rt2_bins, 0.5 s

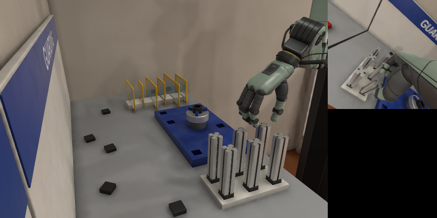R 470 282 191, 0 0 -100, 100 10 0, 50, tips 20 22 148, 27 91 150, 5 91 150, -16 91 145. Base. Camera 901 873 532, -20 -89 -41, -97 23 -4

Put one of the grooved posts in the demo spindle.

0 128 129 101 128 128 128 144 128 128 128 128 128 128 128 128 128 128 128 128 128 128 128
